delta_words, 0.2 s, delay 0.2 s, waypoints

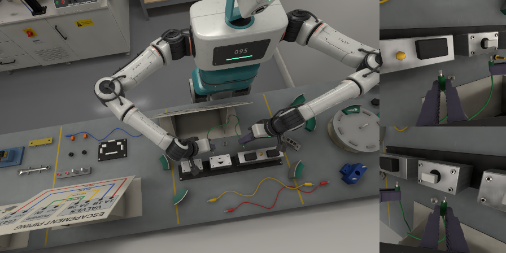R 48 802 218, 49 83 25, -85 53 -9, 11. L 195 802 245, -43 90 -1, -89 -43 -18, 11. Base. Camera 894, -6 93 37, 100 6 0

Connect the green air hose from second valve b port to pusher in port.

R right 2 down 34 away 4 tipnear 6 cw 1 tipright 1 close 11 L left 6 down 34 near 4 cw 2 close 11 B500500500
